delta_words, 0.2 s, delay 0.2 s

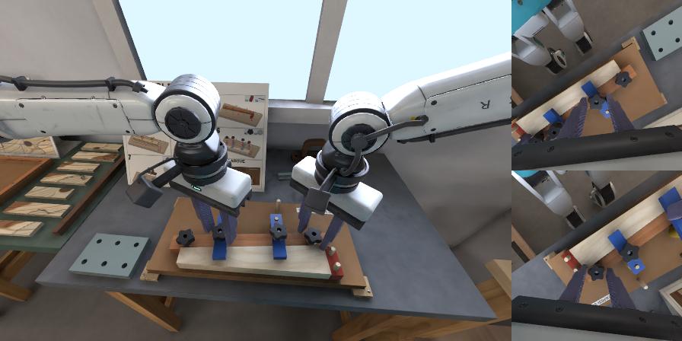R 123 375 210, 0 100 0, -70 0 71, 43. L -73 355 207, 0 100 0, -88 0 47, 43. Base. Camera 440, 0 67 74, 100 0 0

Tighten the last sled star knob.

R right 0 ccw 53 L right 0 ccw 48 B500500500
